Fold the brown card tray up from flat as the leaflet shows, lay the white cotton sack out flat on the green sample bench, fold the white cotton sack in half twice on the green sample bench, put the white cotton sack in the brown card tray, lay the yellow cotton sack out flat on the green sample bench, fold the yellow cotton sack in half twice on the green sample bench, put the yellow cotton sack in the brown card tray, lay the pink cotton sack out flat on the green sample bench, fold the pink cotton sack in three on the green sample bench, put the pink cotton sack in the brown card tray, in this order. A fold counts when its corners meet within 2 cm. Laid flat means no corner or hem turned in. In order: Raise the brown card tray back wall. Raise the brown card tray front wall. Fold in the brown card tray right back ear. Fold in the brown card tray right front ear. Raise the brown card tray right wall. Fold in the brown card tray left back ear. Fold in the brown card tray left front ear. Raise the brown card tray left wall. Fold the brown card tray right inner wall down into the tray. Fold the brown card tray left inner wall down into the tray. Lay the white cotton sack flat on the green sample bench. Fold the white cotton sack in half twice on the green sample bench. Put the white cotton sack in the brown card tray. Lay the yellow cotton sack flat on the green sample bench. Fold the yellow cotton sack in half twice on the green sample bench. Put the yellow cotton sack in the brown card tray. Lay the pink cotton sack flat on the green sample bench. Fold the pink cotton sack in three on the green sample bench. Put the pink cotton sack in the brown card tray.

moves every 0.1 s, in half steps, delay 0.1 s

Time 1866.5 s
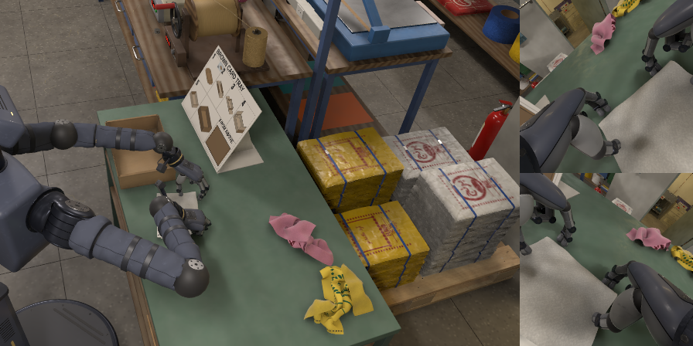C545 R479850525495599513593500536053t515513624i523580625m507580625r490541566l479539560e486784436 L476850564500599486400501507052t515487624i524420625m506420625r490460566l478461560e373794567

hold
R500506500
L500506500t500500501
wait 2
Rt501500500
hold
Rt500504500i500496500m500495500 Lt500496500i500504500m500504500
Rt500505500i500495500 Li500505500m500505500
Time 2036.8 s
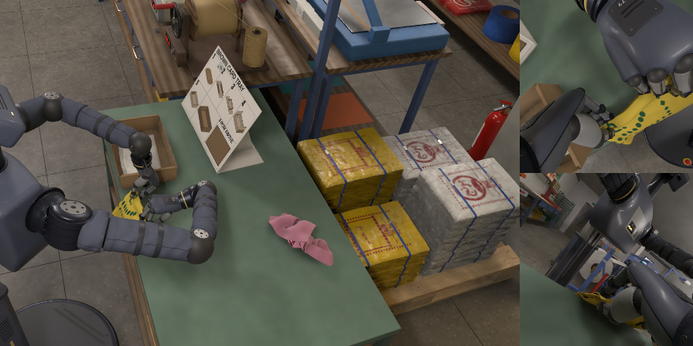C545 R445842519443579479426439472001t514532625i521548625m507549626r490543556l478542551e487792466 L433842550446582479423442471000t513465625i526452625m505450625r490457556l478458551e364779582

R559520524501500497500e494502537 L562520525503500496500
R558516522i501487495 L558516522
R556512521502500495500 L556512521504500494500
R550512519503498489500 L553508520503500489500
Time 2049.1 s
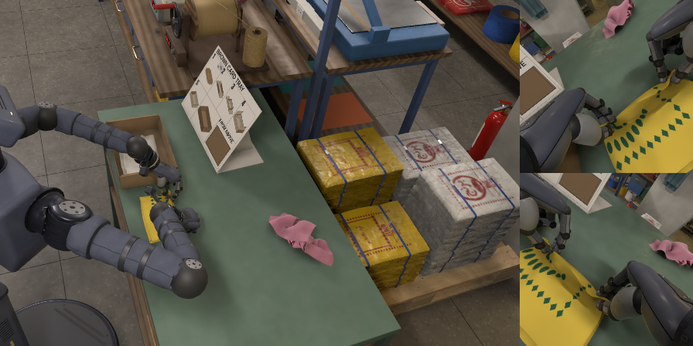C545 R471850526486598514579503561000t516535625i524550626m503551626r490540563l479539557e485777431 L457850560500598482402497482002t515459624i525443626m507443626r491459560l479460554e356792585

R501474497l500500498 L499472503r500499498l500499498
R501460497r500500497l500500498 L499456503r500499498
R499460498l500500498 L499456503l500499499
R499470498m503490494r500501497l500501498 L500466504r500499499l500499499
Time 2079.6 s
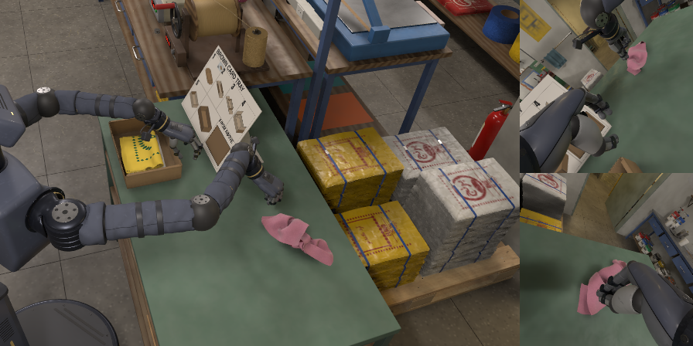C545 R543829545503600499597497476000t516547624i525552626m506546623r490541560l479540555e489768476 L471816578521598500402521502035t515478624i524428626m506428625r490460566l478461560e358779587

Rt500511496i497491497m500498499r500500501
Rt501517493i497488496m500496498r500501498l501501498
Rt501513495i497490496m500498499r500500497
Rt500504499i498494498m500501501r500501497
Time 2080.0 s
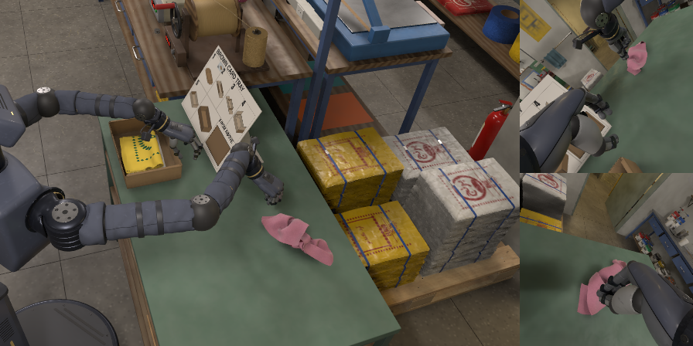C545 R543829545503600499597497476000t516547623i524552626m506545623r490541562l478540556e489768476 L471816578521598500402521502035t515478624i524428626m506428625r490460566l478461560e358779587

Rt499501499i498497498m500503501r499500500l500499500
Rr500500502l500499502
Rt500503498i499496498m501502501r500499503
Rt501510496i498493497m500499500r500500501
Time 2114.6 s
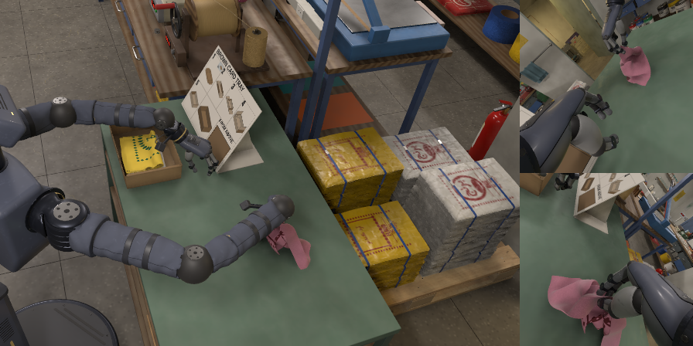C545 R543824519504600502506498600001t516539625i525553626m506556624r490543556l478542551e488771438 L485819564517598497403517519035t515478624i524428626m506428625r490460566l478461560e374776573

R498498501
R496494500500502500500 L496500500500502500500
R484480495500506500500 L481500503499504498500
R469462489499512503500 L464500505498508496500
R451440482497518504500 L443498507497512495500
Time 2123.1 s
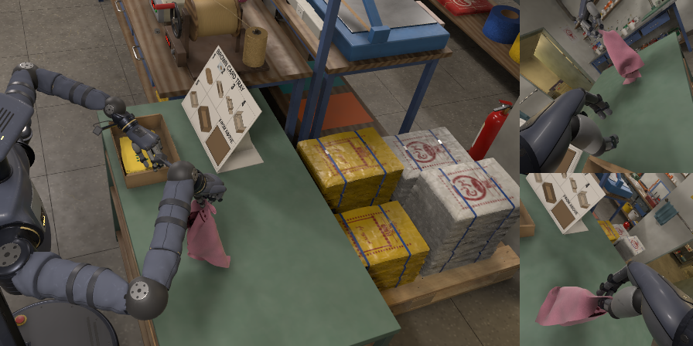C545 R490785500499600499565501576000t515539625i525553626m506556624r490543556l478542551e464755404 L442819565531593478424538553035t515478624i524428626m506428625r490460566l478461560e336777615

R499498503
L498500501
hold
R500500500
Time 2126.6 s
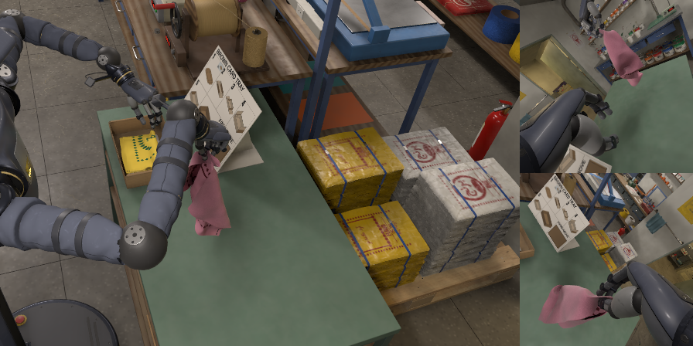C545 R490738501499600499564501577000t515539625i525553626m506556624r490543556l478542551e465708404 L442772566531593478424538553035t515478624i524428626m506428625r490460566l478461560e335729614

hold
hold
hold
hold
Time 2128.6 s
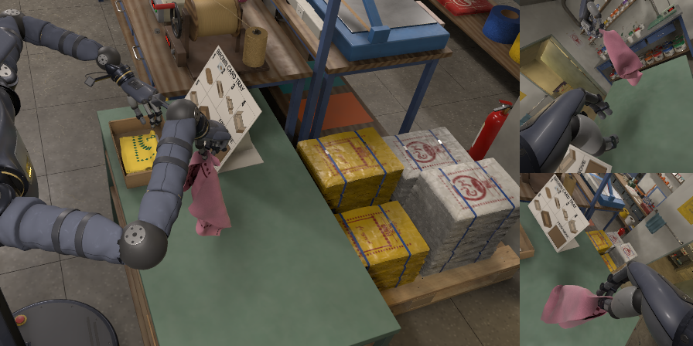C545 R490738501499600499564501577000t515539625i525553626m506556624r490543556l478542551e465708404 L442772566531593478424538553035t515478624i524428626m506428625r490460566l478461560e335729614

hold
hold
hold
hold
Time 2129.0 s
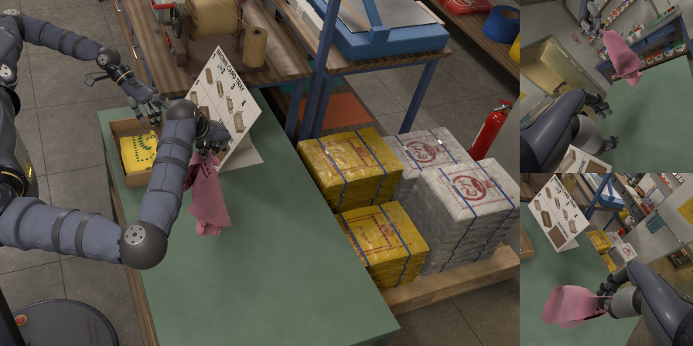C545 R490738501499600499564501577000t515539625i525553626m506556624r490543556l478542551e465708404 L442772566531593478424538553035t515478624i524428626m506428625r490460566l478461560e335729614

hold
hold
hold
hold
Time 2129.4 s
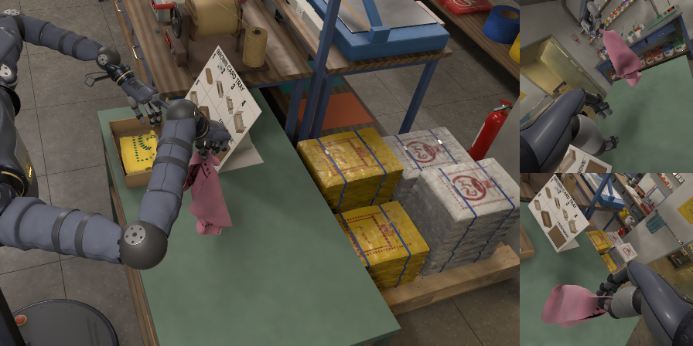C545 R490738501499600499564501577000t515539625i525553626m506556624r490543556l478542551e465708404 L442772566531593478424538553035t515478624i524428626m506428625r490460566l478461560e335729614

hold
hold
hold
hold
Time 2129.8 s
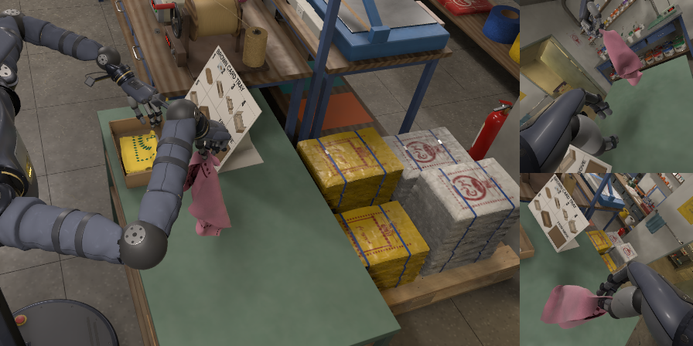C545 R490738501499600499564501577000t515539625i525553626m506556624r490543556l478542551e465708404 L442772566531593478424538553035t515478624i524428626m506428625r490460566l478461560e335729614

hold
hold
hold
hold
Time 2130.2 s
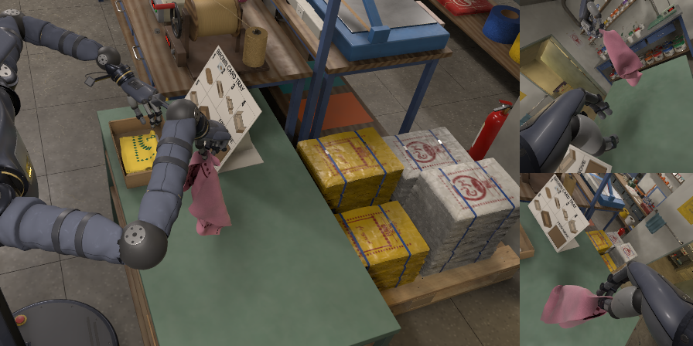C545 R490738501499600499564501577000t515539625i525553626m506556624r490543556l478542551e465708404 L442772566531593478424538553035t515478624i524428626m506428625r490460566l478461560e335729614

hold
hold
hold
hold
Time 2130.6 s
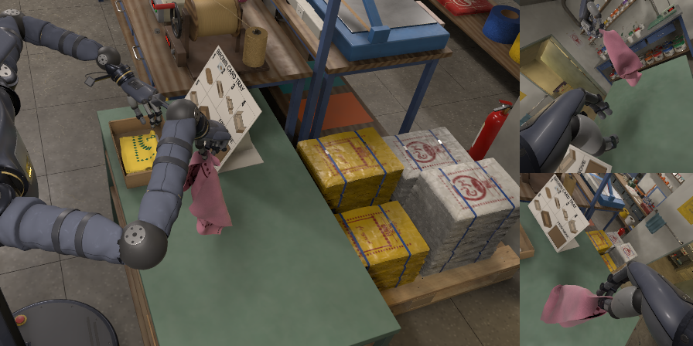C545 R490738501499600499564501577000t515539625i525553626m506556624r490543556l478542551e465708404 L442772566531593478424538553035t515478624i524428626m506428625r490460566l478461560e335729614

hold
hold
hold
R502500499502506499500 L504500498495492503500t500503500i500497500m500497500
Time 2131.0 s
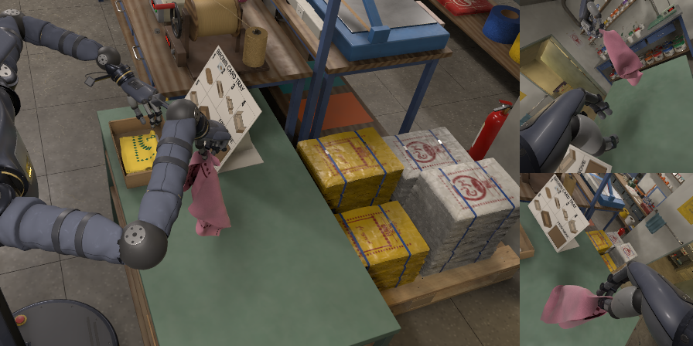C545 R490738501499600499564501577000t515539625i525553626m506556624r490543556l478542551e465708404 L442772566531593478424538553035t515478624i524428626m506428625r490460566l478461560e335729614

R503500501501514497500 L507500496488484506500
R503498501503522496500 L513500495480474510500t500503500i500497500m500497500
R503498501503530496500 L518498495476466510500
R504500500502532495500 L518498495474464511500
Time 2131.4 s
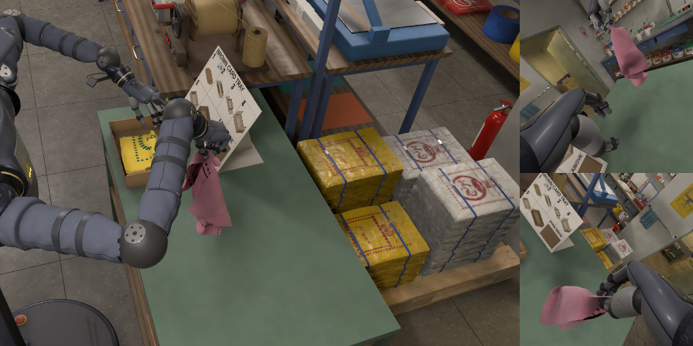C545 R491738501501600500571499570000t515539625i525553626m506556624r490543556l478542551e465707405 L443772565529592474417538540041t515481624i524425626m507425625r490460566l478461560e335730615

R504500500502532495500 L517500494473464514500
R504498500502532495500 L519500493473464514500
R505498502504532494500 L519500493472464512500
R505500502504532494500 L518500495472462512500
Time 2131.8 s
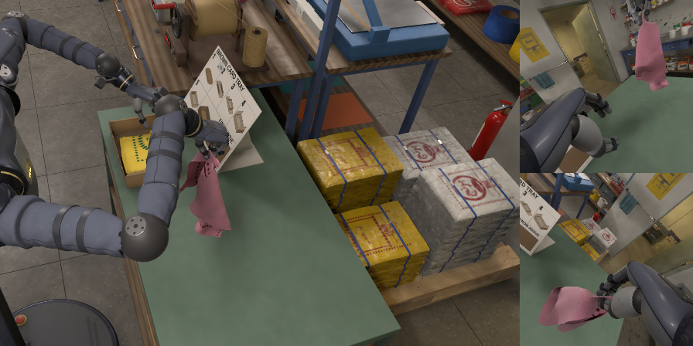C545 R492737501505600501586495550000t514539625i525553626m506556624r490543556l478542551e465705408 L447772563529589464406534509042t515481624i524425626m507424625r490460566l478461560e338731615

R504500500503532496500e501484524 L518500495473462514500
R504498500503532496500 L519500493472462512500
R505498502502532495500 L519500488473464509500
R506500504500532496500 L521504476473464505500
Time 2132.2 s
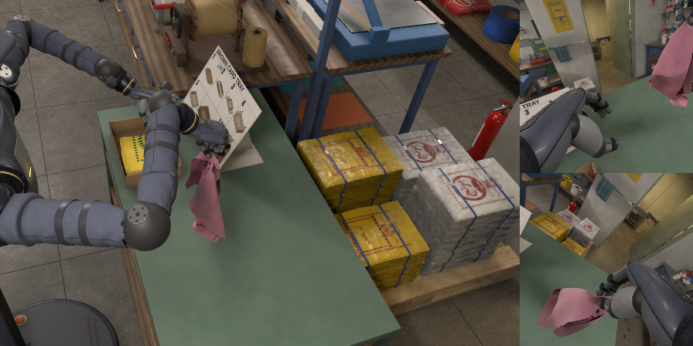C545 R493737501509600502596491528000t514539625i525553626m506556624r490543556l478542551e465702412 L452771562532583455406524476042t515481624i524425626m507424625r490460566l478461560e341734615

R506500504500532496500 L527506464473462496500
R506500504499534494500 L531506455475462490500
R506500504499534494500 L534504451476462488500
R506500504499534494500e498484539 L534506447475462486500
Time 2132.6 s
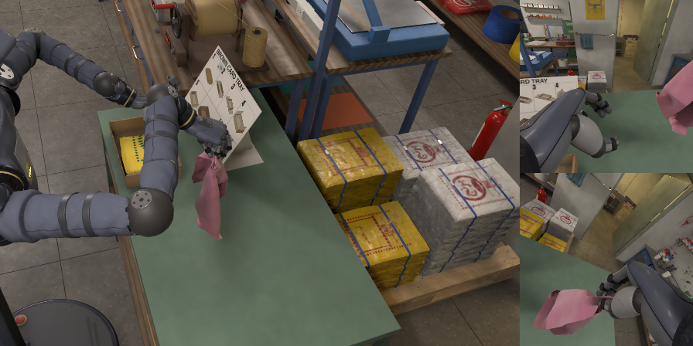C545 R495737502513599500599487503000t514539624i525553626m506556624r490543556l478542551e466701420 L458772554546573450416517448042t515482624i524425626m507424625r490460566l478461560e349745613

R506500504498534496500e494476541 L534506447475462486500
R506500504498534496500e490470543 L532504448475462486500
R506500504499534494500e487466545 L532506448475462486500
R506498504499534494500e484466544 L534508447475462486500e568586418
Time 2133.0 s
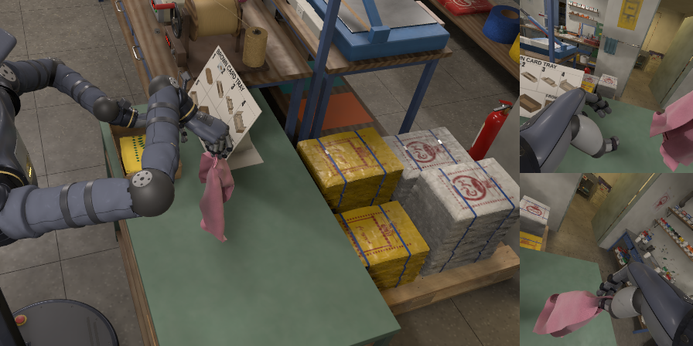C545 R496738502516599496596484478000t513539624i525552626m506556625r490543556l478542551e465696429 L466773543567558453436512424042t515482624i524425626m507424625r490460566l478461560e362765603

R506498504499532494500e484470544 L534506447478464487500e565576411
R506500504498526496500i496488495e487478536 L526504455481470489500e551558420
R504500503499518498500 L518504469485478492500
R501498502499510498500 L509502482494488496500
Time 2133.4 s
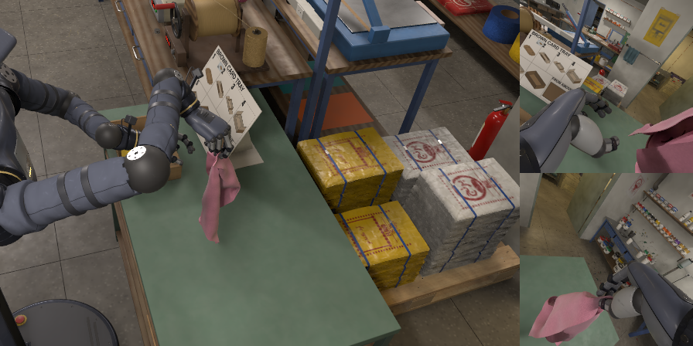C545 R498737503518598491588480457000t513539624i525552626m506557625r490543556l478542551e462690438 L473773533583543464459502409042t515482624i524425626m507424625r490460566l478461560e375781585

L502500495499496498500
R500500500
hold
hold
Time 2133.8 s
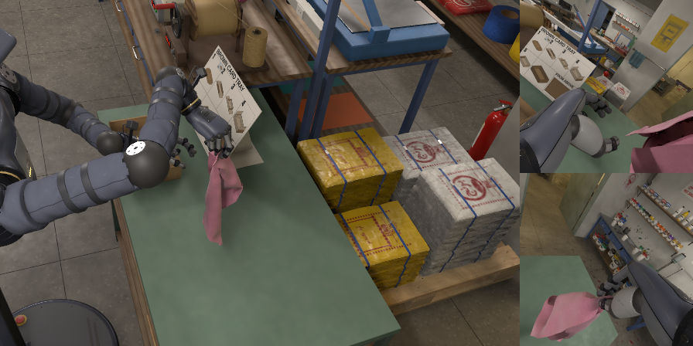C545 R498737503518598489586479453000t513539624i525552626m506557625r490543556l478542551e462690440 L474773531586540468465500406042t515482624i524425626m507424625r490460566l478461560e377784580

hold
hold
hold
R499500498 L501500497
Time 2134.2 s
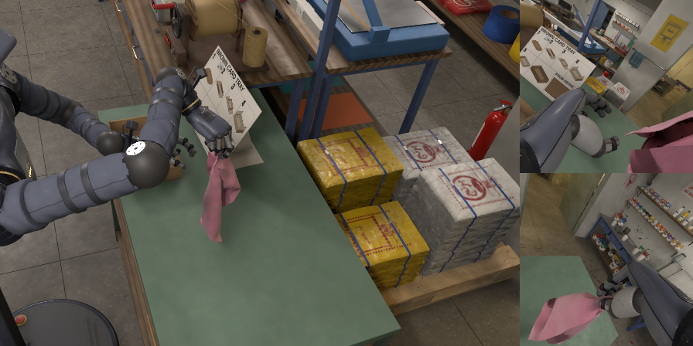C545 R498737503518598489586479453000t513539624i525552626m506557625r490543556l478542551e462690440 L474774531585541468464500407042t515482624i524425626m507424625r490460566l478461560e377784581

R501500497
R501500497
Re497494499 L500500500
hold
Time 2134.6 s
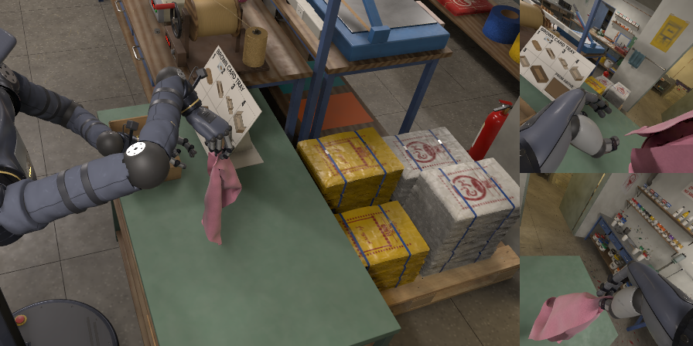C545 R498737503518598490586479453000t513539624i525552626m506557625r490543556l478542551e462690439 L474774531585541468464500407042t515482624i524425626m507424625r490460566l478461560e377784580

hold
hold
hold
hold
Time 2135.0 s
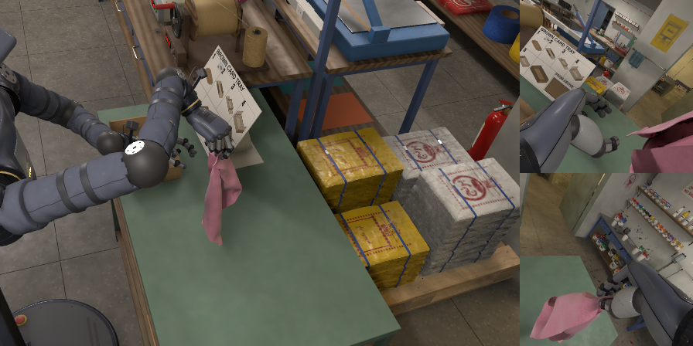C545 R498737503518598490586479453000t513539624i525552626m506557625r490543556l478542551e461689439 L474774531585540467464500407042t515482624i524425626m507424625r490460566l478461560e377784580

hold
hold
hold
hold
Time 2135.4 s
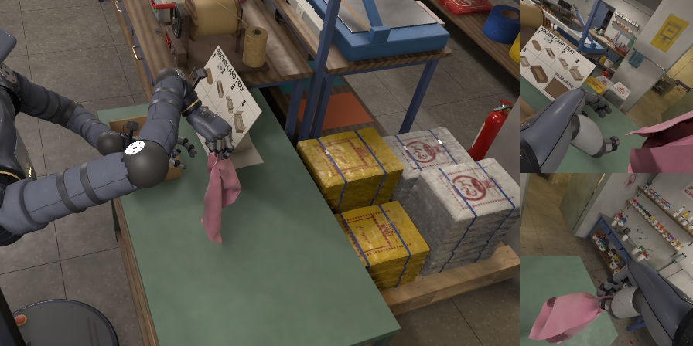C545 R498737503518598490586479453000t513539624i525552626m506557625r490543556l478542551e461689439 L474774531585541467464500407042t515482624i524425626m507424625r490460566l478461560e377784580

hold
hold
hold
hold
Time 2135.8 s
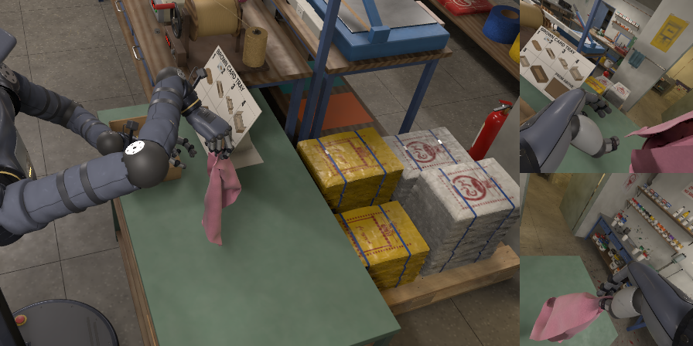C545 R498738503518598490586479453000t513539624i525552626m506557625r490543556l478542551e461689439 L474774531585541467464500407042t515482624i524425626m507424625r490460566l478461560e377784580

hold
hold
hold
hold
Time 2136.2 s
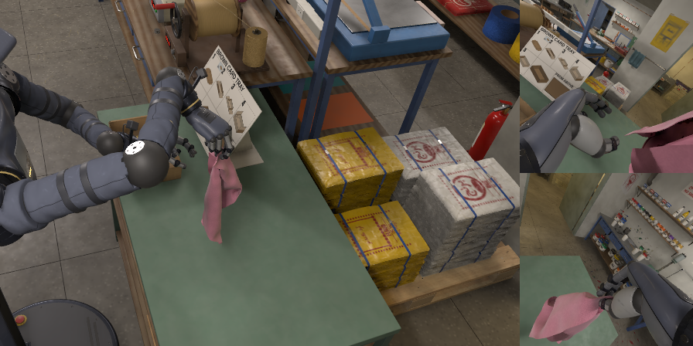C545 R498738503518598490586479453000t513539624i525552626m506557625r490543556l478542551e461689439 L474774531585541467464500407042t515482624i524425626m507424625r490460566l478461560e377784580

hold
hold
hold
hold
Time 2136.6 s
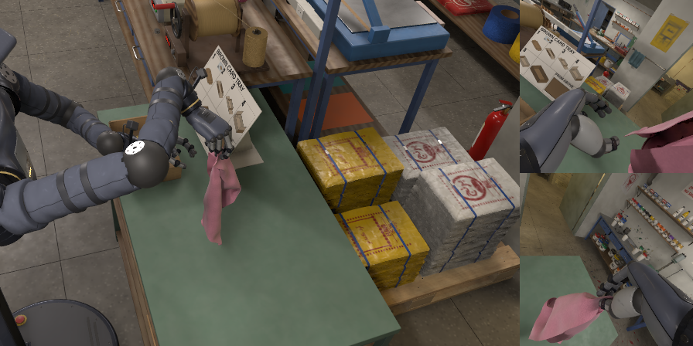C545 R498738503518598490586479453000t513539624i525552626m506557625r490543556l478542551e461689439 L474774531585541467464500407042t515482624i524425626m507424625r490460566l478461560e377784580

L512506492502498499500t500497500i500503500m500503500
L528512484505498497500t501493499i500504499m500503499l501500499
L543516474508496494500t500498500i500502500m500503500l501500500
L553522466510494493500t500493499i500504499m500503499r500500499l500500499e539508458
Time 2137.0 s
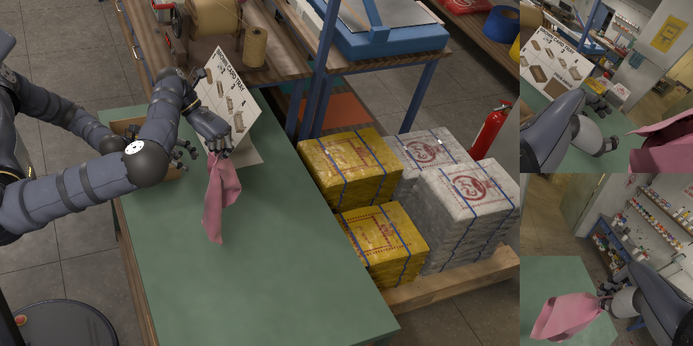C545 R498737503518598489586479453000t513539624i525552626m506557625r490543556l478542551e461689439 L477775529586540469465502406037t515479624i524427625m507427625r490460566l479461560e379785578

L555524467508494494500t500502500i500499500m500499500r500500501l500499500e542504459
L551522472506496495500i500499500m500499500l500499500e535502462
L542518481504498495500t500504501m500499501r500500501l500500501e527500470
L534514487
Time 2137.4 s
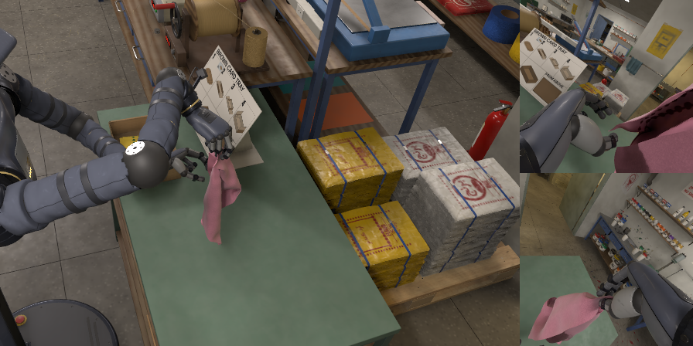C545 R499738503518598490586479453000t513539624i525552626m506557625r490543556l478542551e461689439 L489780523589538475469509405035t515477624i524428625m507427625r490460566l479461559e388786569

L531512491
L530512494
L526510494
L518508495
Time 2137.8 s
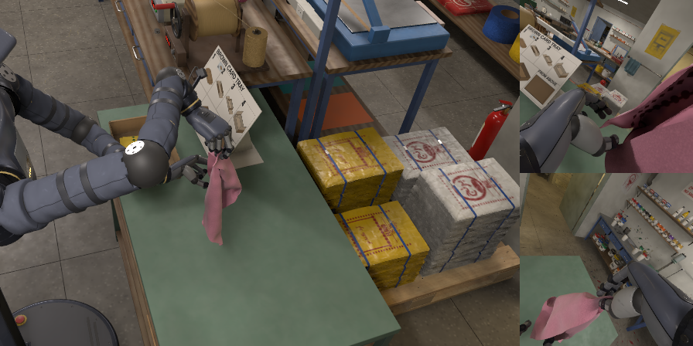C545 R498737503518598489586479453000t513539624i525552626m506557625r490543556l478542551e461689439 L496783520590537475469511405037t515479624i524428625m507427626r490460567l478461560e392786564

L507504496
hold
hold
L500500500
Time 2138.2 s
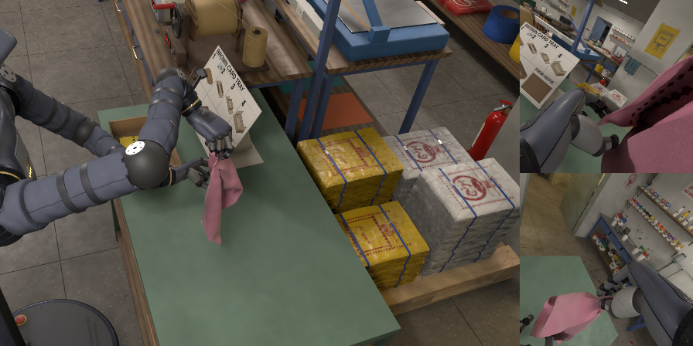C545 R498738503518598490586479453000t513539624i525552626m506557625r490543556l478542551e461689439 L499784519590537475469511405037t515479624i524428625m507427626r490460567l478461560e393785563

hold
hold
hold
hold
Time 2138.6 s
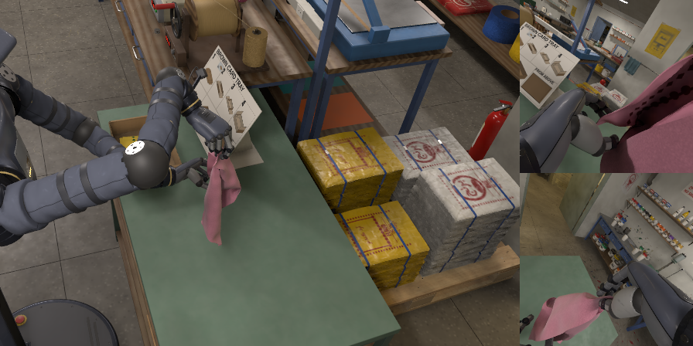C545 R498738503518598490586479453000t513539624i525552626m506557625r490543556l478542551e461689439 L499784519590537475469511405037t515479624i524428625m507427626r490460567l478461560e393785563

hold
hold
hold
hold
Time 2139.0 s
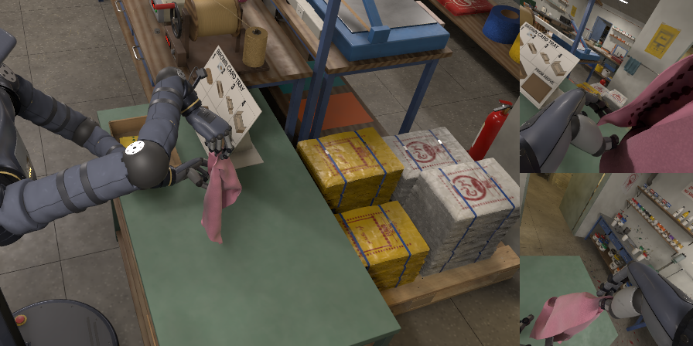C545 R498737503518598489586479453000t513539624i525552626m506557625r490543556l478542551e461689439 L499784519590537475469511405037t515479624i524428625m507427626r490460567l478461560e393785563

hold
hold
hold
hold
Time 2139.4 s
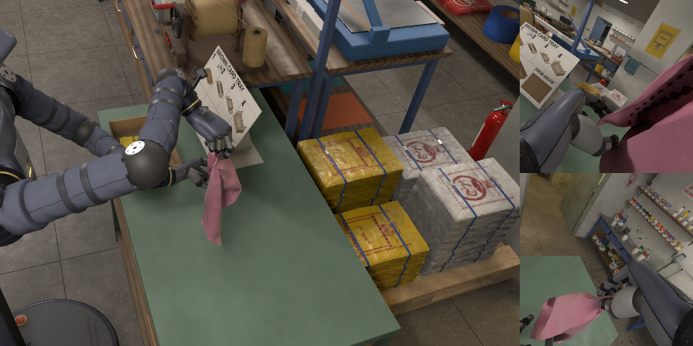C545 R498738503518598490586479453000t513539624i525552626m506557625r490543556l478542551e461689439 L499784519590537475469511405037t515479624i524428625m507427626r490460567l478461560e393785563

hold
hold
hold
hold
